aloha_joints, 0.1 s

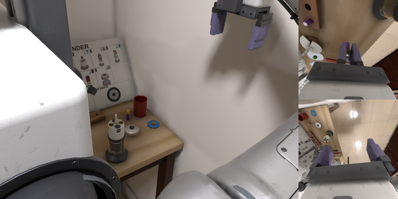R joints 98 6 -70 77 -87 112 -107, 527 39 508, 0 0 -100, 0 -100 0, 94. L joints 27 88 -69 134 57 -63 61, 255 395 130, 0 1 -100, 12 -99 -1, 13. Torso joints 580. Base. Camera 29 -279 692, 53 65 -55, 79 -61 5
[0.467, 1.537, -1.196, 2.347, 0.988, -1.105, 1.063, 0.14, 1.705, 0.097, -1.224, 1.345, -1.516, 1.950, -1.859, 1.00, 0.580, 0.000, 0.000, 0.000]

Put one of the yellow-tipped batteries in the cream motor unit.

[0.579, 1.461, -1.096, 2.366, 1.122, -1.294, 0.961, 0.00, 1.705, 0.097, -1.224, 1.345, -1.515, 1.950, -1.859, 1.00, 0.580, 0.000, 0.000, 0.000]
